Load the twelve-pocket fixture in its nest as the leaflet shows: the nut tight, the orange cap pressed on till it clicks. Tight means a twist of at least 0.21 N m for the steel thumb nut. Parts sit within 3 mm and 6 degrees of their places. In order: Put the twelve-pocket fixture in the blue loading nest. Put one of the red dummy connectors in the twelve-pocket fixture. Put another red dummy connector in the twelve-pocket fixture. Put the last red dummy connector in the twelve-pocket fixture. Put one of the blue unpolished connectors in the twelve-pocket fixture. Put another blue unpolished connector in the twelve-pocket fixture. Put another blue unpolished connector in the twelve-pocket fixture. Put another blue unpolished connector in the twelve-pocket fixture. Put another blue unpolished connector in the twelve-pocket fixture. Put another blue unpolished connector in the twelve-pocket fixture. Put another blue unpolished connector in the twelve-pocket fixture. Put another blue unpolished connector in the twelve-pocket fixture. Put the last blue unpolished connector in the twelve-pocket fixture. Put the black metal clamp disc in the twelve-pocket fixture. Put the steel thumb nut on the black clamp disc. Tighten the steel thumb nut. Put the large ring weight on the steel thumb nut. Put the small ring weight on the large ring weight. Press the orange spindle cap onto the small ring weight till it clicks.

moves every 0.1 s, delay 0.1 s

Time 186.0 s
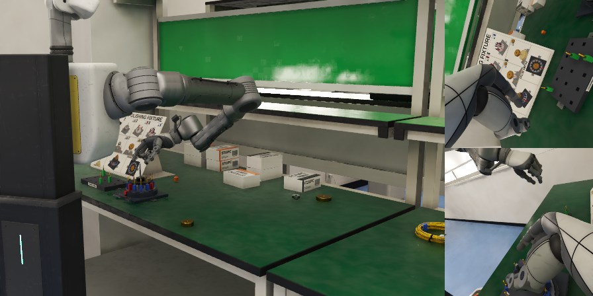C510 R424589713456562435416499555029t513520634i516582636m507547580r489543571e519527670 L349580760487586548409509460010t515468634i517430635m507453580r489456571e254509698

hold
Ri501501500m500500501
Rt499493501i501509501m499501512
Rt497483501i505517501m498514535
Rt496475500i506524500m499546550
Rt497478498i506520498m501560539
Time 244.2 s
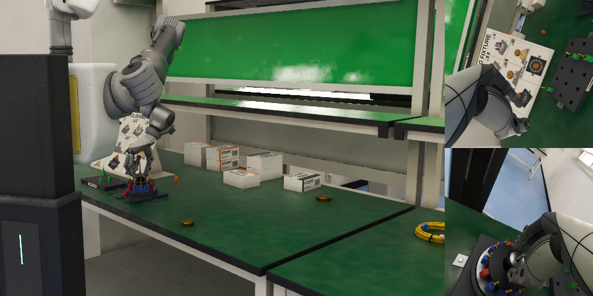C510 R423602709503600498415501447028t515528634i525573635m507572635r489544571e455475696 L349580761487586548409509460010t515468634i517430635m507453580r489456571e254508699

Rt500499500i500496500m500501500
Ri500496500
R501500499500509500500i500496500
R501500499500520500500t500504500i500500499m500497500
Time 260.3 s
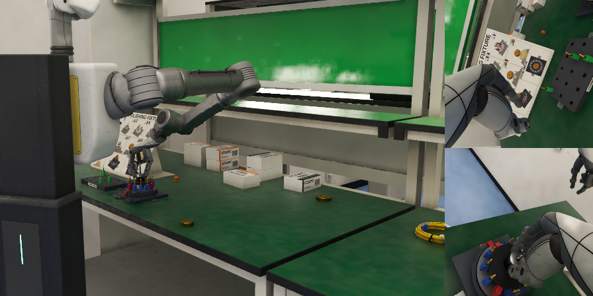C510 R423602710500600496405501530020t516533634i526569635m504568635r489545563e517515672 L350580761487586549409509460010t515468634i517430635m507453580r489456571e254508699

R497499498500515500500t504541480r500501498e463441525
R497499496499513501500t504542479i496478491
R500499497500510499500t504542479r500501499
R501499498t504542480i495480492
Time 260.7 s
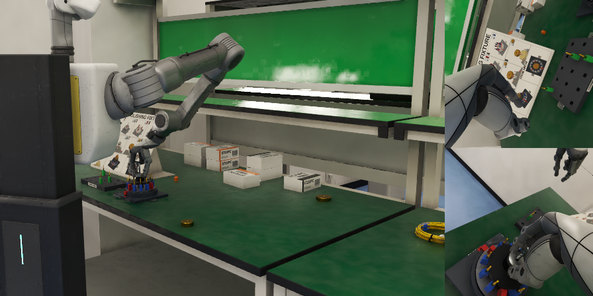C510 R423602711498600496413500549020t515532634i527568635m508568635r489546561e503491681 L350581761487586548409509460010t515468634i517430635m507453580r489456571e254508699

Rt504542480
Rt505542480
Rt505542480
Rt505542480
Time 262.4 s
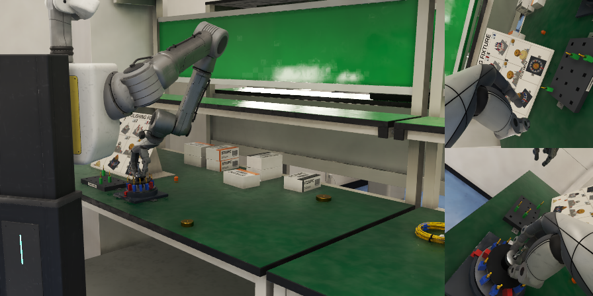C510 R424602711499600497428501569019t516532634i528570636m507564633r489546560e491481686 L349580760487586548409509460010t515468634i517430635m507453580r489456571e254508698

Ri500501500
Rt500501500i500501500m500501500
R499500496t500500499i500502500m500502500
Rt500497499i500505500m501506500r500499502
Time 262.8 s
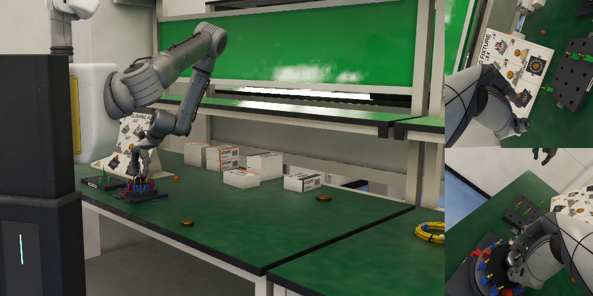C510 R424602711499600497428501570024t515529634i529571636m508567634r489546560e490481686 L349580761487586548409509460010t515468634i517430635m507453580r489456571e254508698

Rt499493499i498508499m500511500r500498505
Rt499493500i498506500m500512501r500497507
Rt499496501i498503500m499507501r500498507
Rt500499501m499501501r500500506
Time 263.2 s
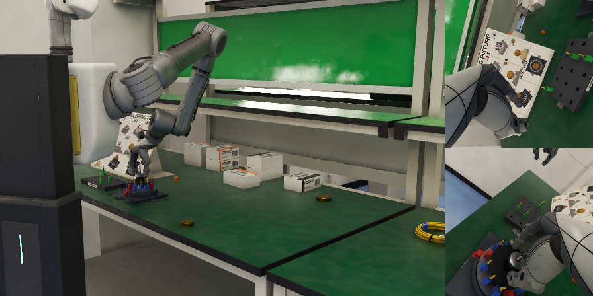C510 R423602711499600496428502570041t514522633i527579635m508580635r489543566e490481686 L349580760487586549409509460010t515468634i517430635m507453580r489456571e254508698

Ri499500500
Rt500501500r500500502
hold
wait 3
Re504503499
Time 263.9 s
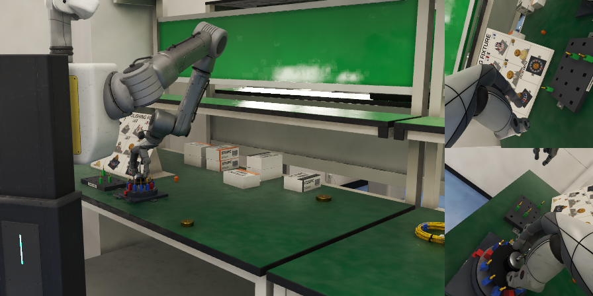C510 R423602711499600496428502570040t514522634i526579636m507579635r489543571e490481686 L349580761487586549409509460010t515468634i517430635m507453580r489456571e254508698

Re504504499
Re503503499
Re502503500
hold
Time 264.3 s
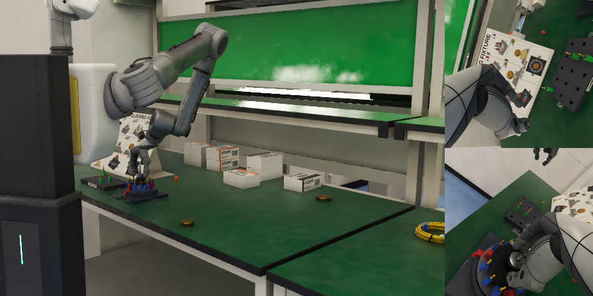C510 R423602711499600496428502570040t514522634i526579636m507579635r489543571e491481686 L349580761487586549409509460010t515468634i517430635m507453580r489456571e254509698

R500498499
R501494499e505499496
R502486500e508494491
R502472500e512483483
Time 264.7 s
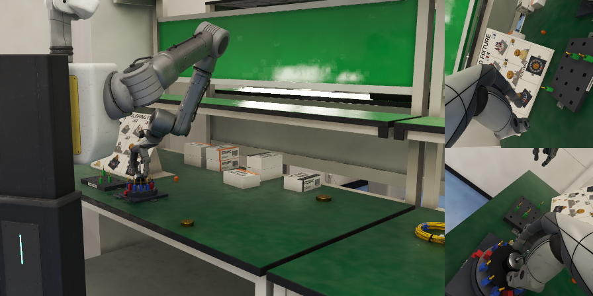C510 R423601711499600496428502570040t514522634i526579636m507579635r489543571e492481686 L349581761487587548409509460010t515468634i517430635m507453580r489456571e254509699

R501461499e510474479
R501471498e507480484
Re502494495
hold
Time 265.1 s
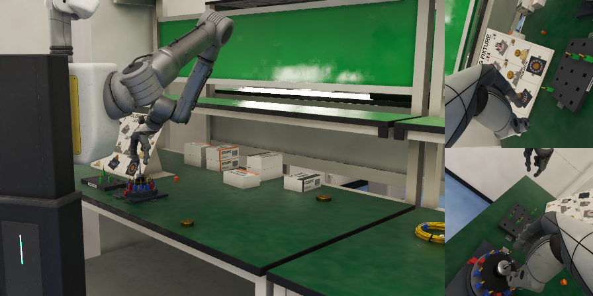C510 R424589711499600496428501570040t514522634i526579636m507579635r489543571e495472678 L349580760487586549409509460010t515468634i517430635m507453580r489456571e254508698

hold
hold
hold
Rt500499500i500501500m500499500
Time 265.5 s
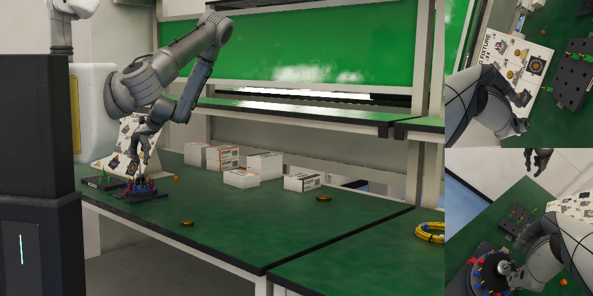C510 R424589711499600496428502570040t514522634i526579636m507579635r489543571e495472678 L349581761487587548409509460010t515468634i517430635m507453580r489456571e254508699

R500499499t499493501i498510502m499491496
Rt497481502i496522502m499477478
Rt496473500i493525500m500471457
Rt497476497i494521496m500480454
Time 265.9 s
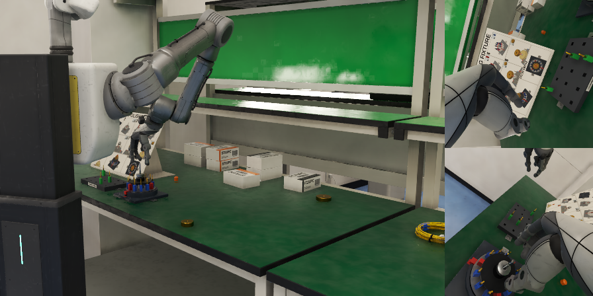C510 R424589711499600496428502570053t512509636i523596638m506560620r489543571e495472678 L349580761487586548409509460010t515468634i517430635m507453580r489456571e254508699

Ri495512497m501493471
hold
Rm500500497
Rt500499500
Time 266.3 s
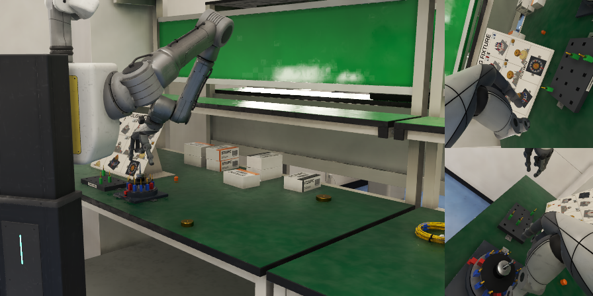C510 R424589711499600496428502570073t509491633i517612634m506547582r489543571e495472678 L349580760487586549409509460010t515468634i517430635m507453580r489456571e254508699

Rm500500499
hold
hold
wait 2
R510501498500504500500t501504500i500492501
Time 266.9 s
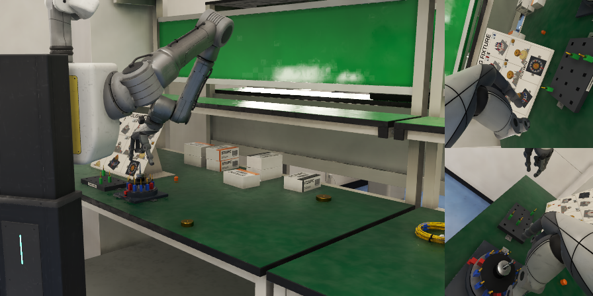C510 R424589711499600496428502570073t509490633i517612634m506547580r489543571e495472678 L349580761487586549409509460010t515468634i517430635m507453580r489456571e254508699

R522502497499508501500t501507500i499489501
R533502495498512503500t502509501i500488501
R542503494497515504500t502510500i500490500e544516468
R549505494497516504500t502510500i500495500e551522459
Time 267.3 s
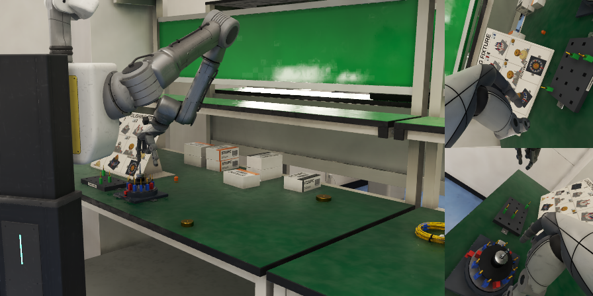C510 R429589711497600495434502575063t510496633i516603635m506547580r489543571e502473674 L349581761487587548409509460010t515468634i517430635m507453580r489456571e254508699

R554507493498516504500t502510500i500495500e549523453
R556508492498516504500t501504500i500495500e543521450
R557508492498517504500i500499500e537519448
R557506492499517504500t500505500i500495500m500500499r500500499
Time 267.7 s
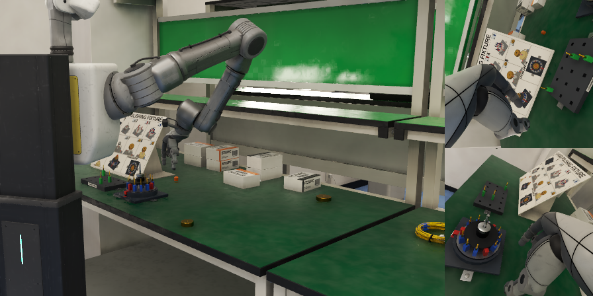C510 R454592708489599493456501590045t512509634i516593635m506547580r489543571e522482654 L349580760487586549409509460010t515468634i517430635m507453580r489456571e254508698

R558505492499516504500t500501500i500499500m501500500r500500501
R559506492499516504500t500501500i500498500r500500501
R559506493499517504500i500501500
R559506492499517504500
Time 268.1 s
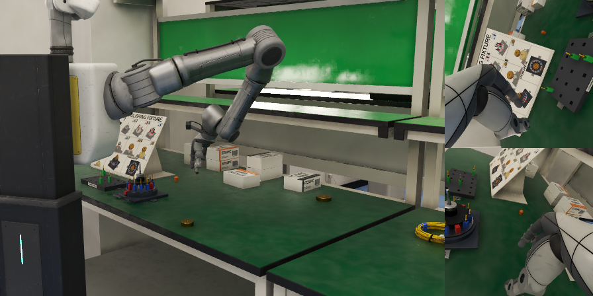C510 R479595705480598495478501598042t512511634i516590635m507547580r489543572e534489630 L349580760487586549409509460010t515468634i517430635m507453580r489456571e254508698

R558507492500516504500m499500500
R556507492500516504500
R555506492500516504500
R556506492501517504500
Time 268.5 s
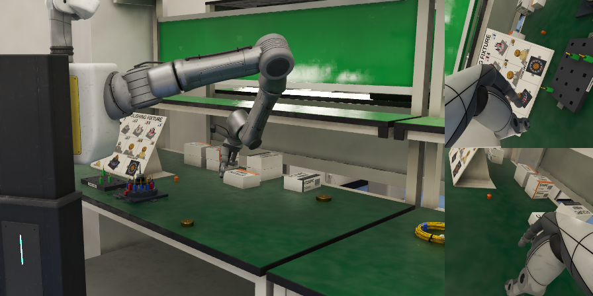C510 R503598702473596500502501600042t512511634i516591635m507547580r489543572e538496612 L350580760487586549409509460010t515468634i517430635m507453580r489456571e254509698

R557507492502517504500
R557506492502517504500
R557505492502517504500
R556505493502517504500
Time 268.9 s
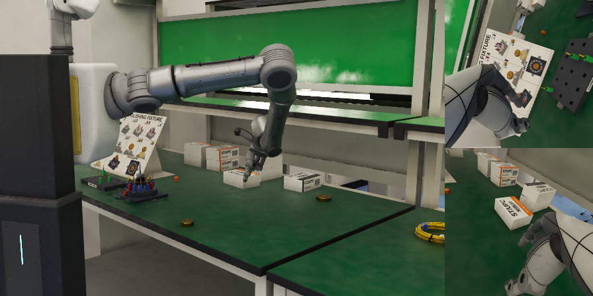C510 R525601699468595507523501597042t512511634i516591635m506547580r489543572e539504599 L350580760487586549409509460010t515468634i517430635m507453580r489456571e254509699

R556505492502516504500
R556506492503516503500
R556506492503517503500
R555507492503517503500
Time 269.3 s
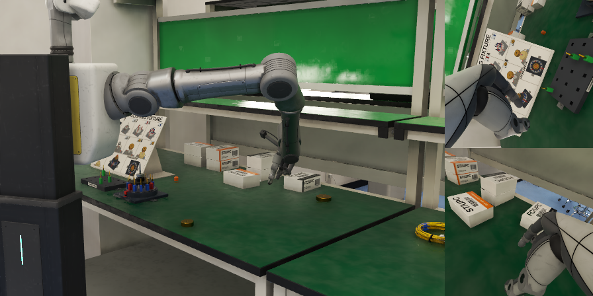C510 R553603696465592518548501588042t512511634i516591635m506547580r489543572e539510593 L350580760487586549409509460010t515468634i517430635m507453580r489456571e254509699

R554508494503517503500
R553509494503517502500
R552508494504517502500
R547508494504517502500
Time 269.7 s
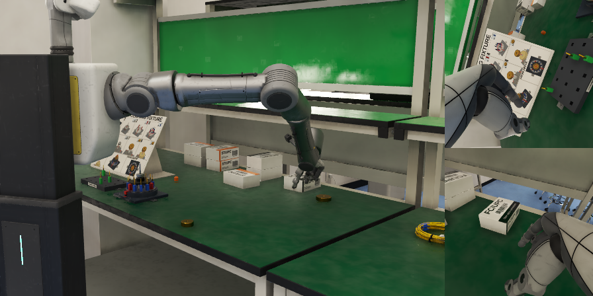C510 R577607692466589530568501573042t512511634i516591635m506547580r489543572e540517592 L350580760487586549409509460010t515468634i517430635m507453580r489456571e254509699

R540509495504517502500
R530510496503514501500
R519511497502511501500
R509507499
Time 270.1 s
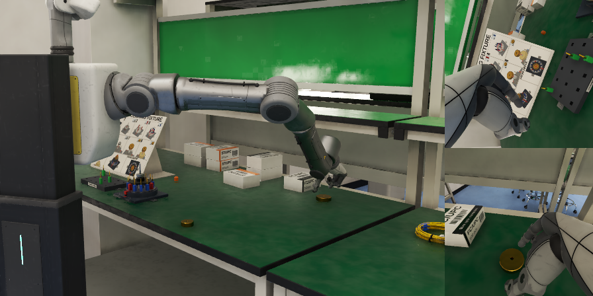C510 R594610690470586541581501558042t512511634i516591635m506547580r489543572e540526594 L350580760487586549409509460010t515468634i517430635m507453580r489456571e254509699

hold
R499499501500501499500
R498499500
hold
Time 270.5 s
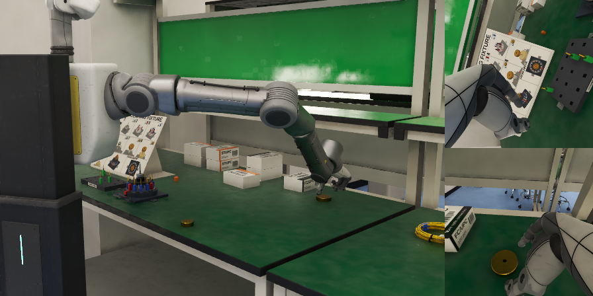C510 R598613690473585545586500552042t512511634i516591635m506547580r489543572e540528594 L350580760487586549409509460010t515468634i517430635m507453580r489456571e254509699

R498499501
R497500507
R497502513
R496503517
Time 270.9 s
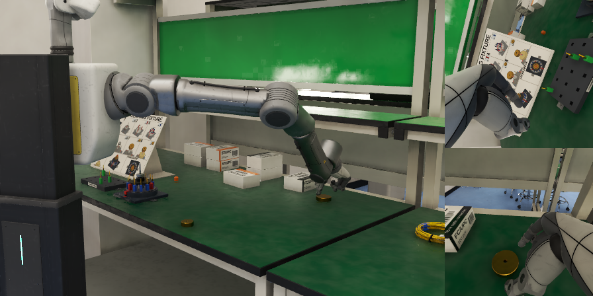C510 R598613691473585545586500551042t512511634i516591635m506547580r489543572e540529595 L350580760487586549409509460010t515468634i517430635m507453580r489456571e254509699

R497503516
R498505509
R499509502
R499512499
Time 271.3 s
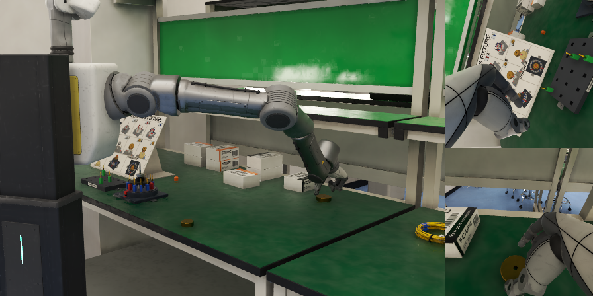C510 R597615697473585545586500552042t512511634i516591635m506547580r489543572e540531600 L350580761487586549409509460010t515468634i517430635m507453580r489456571e254509699

R499512498
R499510499
R499506499
R499504499i500498500
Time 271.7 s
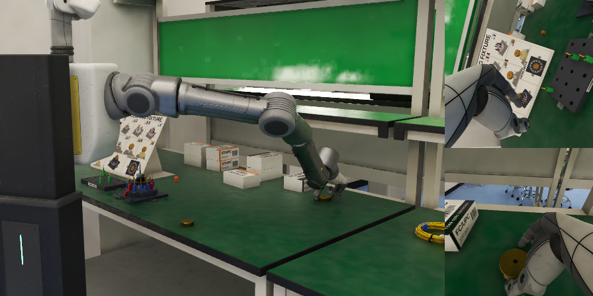C510 R597620697473585545586500552043t512510634i516591635m506547580r489543572e540536601 L350580760487586549409509460010t515468634i517430635m507453580r489456571e254509699

R499504500t501504500i500495500
hold
R499504500501500499500i500495500
Ri500495500
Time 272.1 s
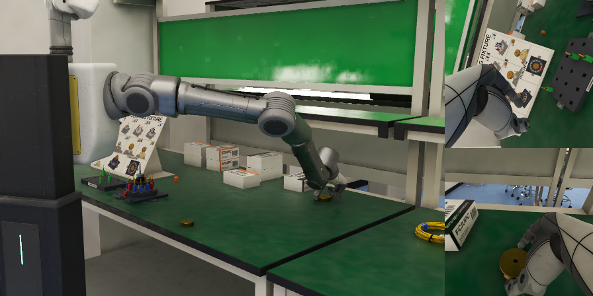C510 R597620697472585544586501552040t512511634i516587635m506547580r489543572e540536602 L349580760487586549409509460010t515468634i517430635m507453580r489456571e254509699

Ri500495500
Rt501504501i500499500
hold
Ri500501500
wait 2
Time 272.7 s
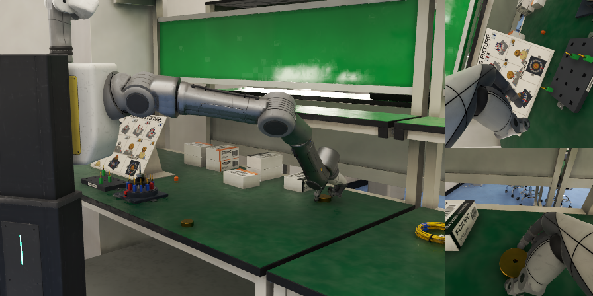C510 R597620696472585545586501551037t512512634i516584636m506547580r489543572e540536601 L349580760487586549409509460010t515468634i517430635m507453580r489456571e254509699

hold
Rt500502500i500496500r500500499
Rt500510499i501489498m500500498r500500497
Rt501519497i502480496m500500496r500500497
Rt501525496i502477495r500500497
Rt502525497i502481496m501500497r500500497
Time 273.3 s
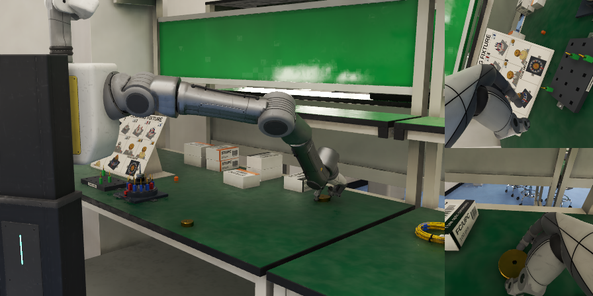C510 R597620696472585545586501551034t512513634i517579635m506547577r489543569e540536601 L349580760487586549409509460010t515468634i517430635m507453580r489456571e254509699

Rt502527496i502479495m501500497r500500497
Rt502528496m500500497r500500497
Rt502528496m500500497r500500497
Rt502528496i503479495m500500497r500501497
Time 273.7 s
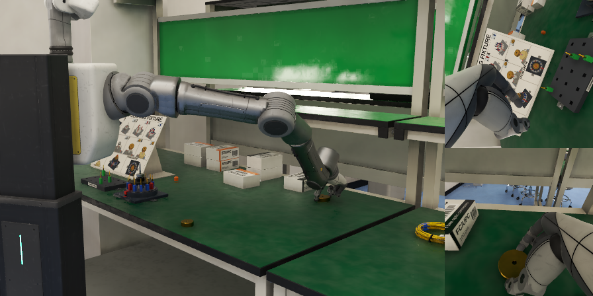C510 R597620696472585545586501551034t512513634i516578635m507547574r489543565e540536601 L349580760487586549409509460010t515468634i517430635m507453580r489456571e254509699

Rt502528496m500500497r500501497
Rt502528496m500500497
R500501501t502528495m500501497r500501498
R500498502t502528495
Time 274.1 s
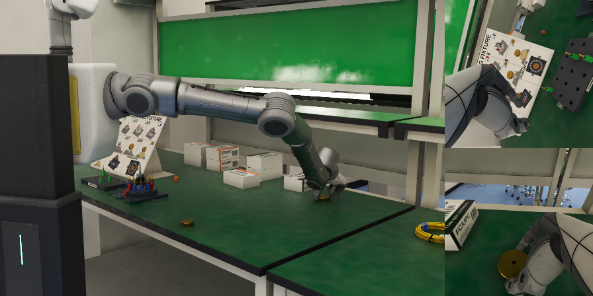C510 R597620696472585545586501551033t512513634i517578635m507547570r489544562e540536601 L349580760487586549409509460010t515468634i517430635m507453580r489456571e254509699

R501494502t502528495m500501499r500502499
R500491501t502527495i502478494m500501499
R499491499t502527496
Rt502527496i503477494
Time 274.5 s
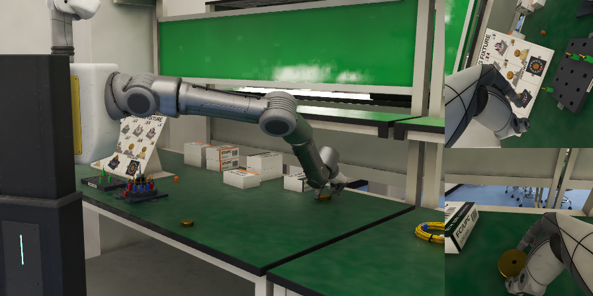C510 R597619697473585545586500552033t513514634i517579635m507548568r489546560e540535601 L350580761487586548409508460010t515468634i517430635m507453580r489456571e254509699

R499495499t502527495
Rt502527495
R499497499500499500500t501527495
R493494499500496500500t502527495
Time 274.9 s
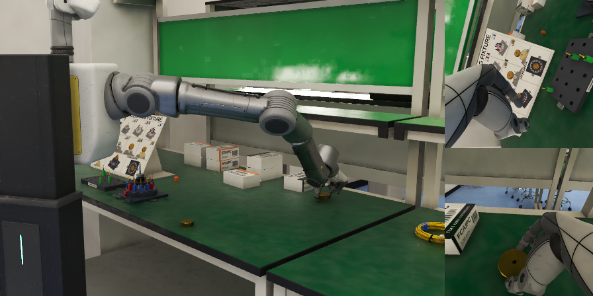C510 R597618697473585545586500552033t513514634i517579635m507549567r489547560e540534600 L350580760487586549409509460010t515468634i517430635m507453580r489456571e254508699

R485490500500493500500t502527495
R474488501500490500500t502526495
R466488502500487500500t502526495e500491492
R457487503500485500500t502527495
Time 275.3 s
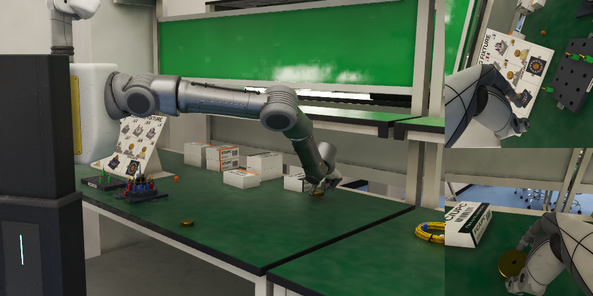C510 R590615698468585542579500561033t513514634i517579635m507549567r489547560e540531599 L350580760487586549409509460010t515468634i517430635m507453580r489456571e254508699

R451487502500485501500t502526496
R448486503501485501500t502526496
R447486504501485501500t502526495
R446488504500484501500t502526495
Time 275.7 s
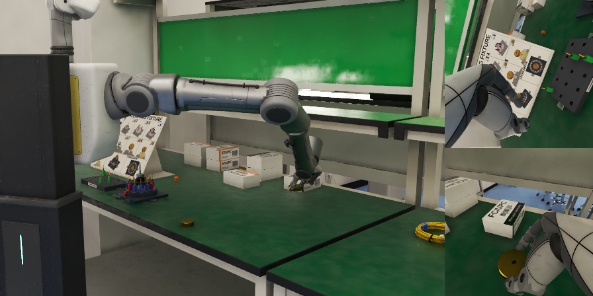C510 R569610700461585534565499576033t513514634i517579635m507549567r489547560e540526594 L350580760487586549409509460010t515468634i517430635m507453580r489456571e254508699

R445487504500484501500t502526495
R444487503500485501500t502526495
R444486502500485501500t502526496
R445486503500485501500t502526496
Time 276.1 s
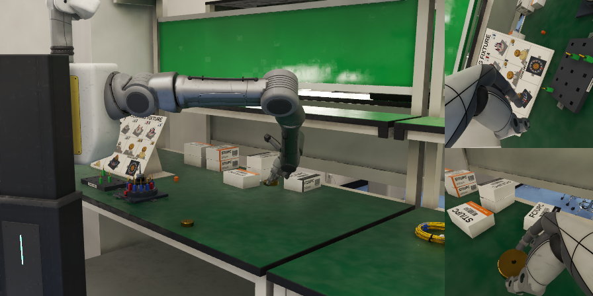C510 R546606702454585525547500588033t513514634i517579635m507549567r489547560e540520593 L350580760487586549409509460010t515468634i517430635m507453580r489456571e254509699

R446486504500485501500t502526496
R444486505500484501500t502526495
R443486505500484500500t502526495
R443487505500485500500t502526495
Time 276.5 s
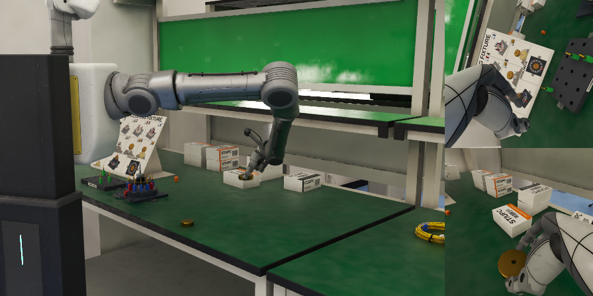C510 R523600704450585514526500597033t513514634i517579635m507549567r489547560e540515596 L350580760487586549409509460010t515468634i517430635m507453580r489456571e254509699

R445487504500485501500t502526495
R445487505500484501500t502526495
R445488505500484501500t502526496
R445488506500485501500t502526496
